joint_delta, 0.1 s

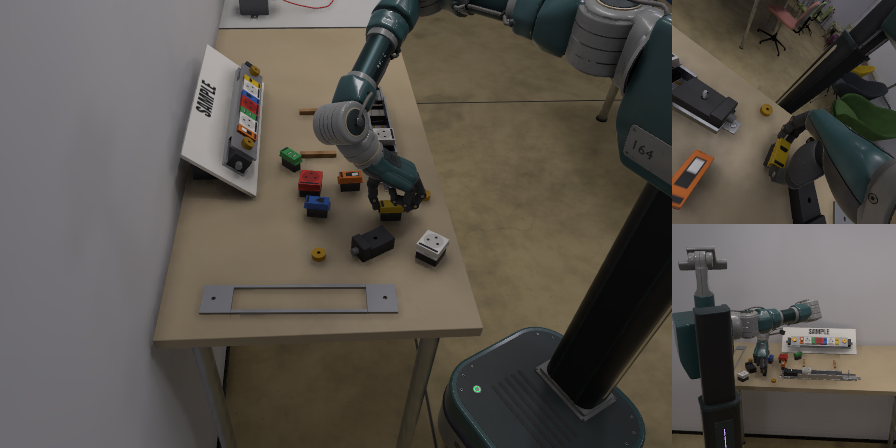R joints 86 77 -113 109 -69 86 52, 304 -318 38, 0 0 -100, -90 44 0, 43, tips 15 18 125, 24 75 126, 6 75 125, -10 40 66, -21 39 60. Torso joints 638. Base. Camera 790 294 744, -36 -61 -70, -87 49 2

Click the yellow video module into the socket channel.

R500500500500500500500485t500509498i499496499m500497499r500500499l500500499 B500500500
